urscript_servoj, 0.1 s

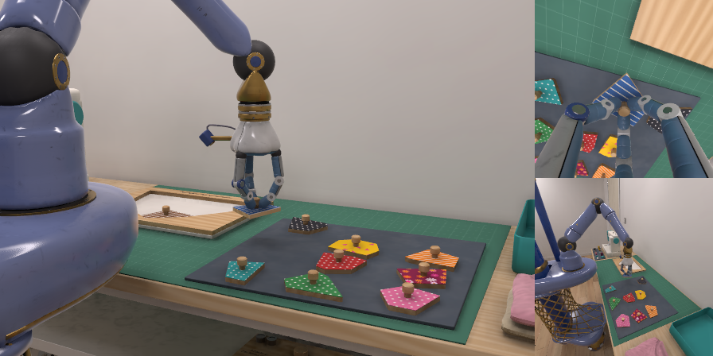R joints -21 43 -48 116 48 43 -45, 452 -124 85, 0 -1 -100, 98 -22 0, 10, tips 0 -13 146, 11 7 146, -11 6 146. Torso joints 529. Base. Camera -479 -627 346, 87 45 -20, 46 -89 -1
servoj([-0.3632, 0.7505, -0.8363, 2.0279, 0.8337, 0.7446, -0.7796])
rq_move(237)
set_thumb([0.000, -0.013, 0.146])
set_index([0.011, 0.007, 0.146])
set_middle([-0.011, 0.006, 0.146])
set_torso([0.529])
set_base([0.000, 0.000, 0.0000])

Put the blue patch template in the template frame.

servoj([-0.3535, 0.7491, -0.7916, 1.9800, 0.7979, 0.7558, -0.8642])
rq_move(255)
set_thumb([0.000, 0.001, 0.138])
set_index([-0.006, -0.003, 0.134])
set_middle([0.008, -0.004, 0.134])
